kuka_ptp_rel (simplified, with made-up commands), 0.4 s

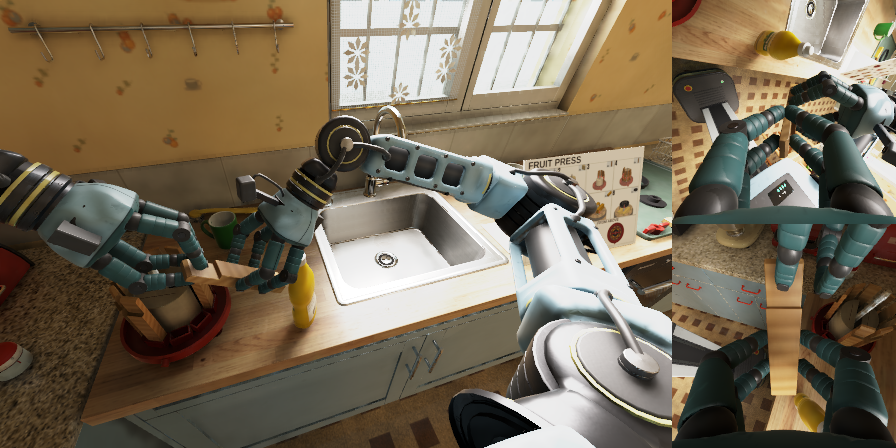R joints 81 63 -65 121 -61 68 -125, 400 -83 1207, 0 71 -70, 100 1 1, 26, tips 19 -21 130, 19 21 130, -19 21 130, -19 -22 130. L joints 105 34 -84 96 -49 74 -30, 419 -21 1253, -19 -60 -78, 0 -79 61, 0, tips 19 7 131, 19 -6 131, -19 -10 131, -19 13 131. Torso joints 796. Base. Head -34 40. Camera 125 -48 1506, 64 -43 -64, -56 -83 0

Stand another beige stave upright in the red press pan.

R: PTP_REL {A1 0.36, A2 0.71, A3 0.68, A4 -0.32, A5 1.07, A6 0.99, A7 -0.50}
R: GRIP(50.1)
R: SET_thumb({thumb_x 0.0, thumb_y -20.2, thumb_z 1.9})
R: SET_index({index_x 0.0, index_y 23.4, index_z 3.9})
R: SET_middle({middle_x 0.0, middle_y 23.0, middle_z 3.7})
R: SET_ring({ring_x 0.0, ring_y -22.6, ring_z 3.9})
L: SET_thumb({thumb_x 0.0, thumb_y -17.8, thumb_z -12.2})
L: SET_index({index_x 0.0, index_y 24.1, index_z -20.6})
L: SET_middle({middle_x 0.0, middle_y 24.0, middle_z -20.4})
L: SET_ring({ring_x 0.0, ring_y -25.1, ring_z -19.3})
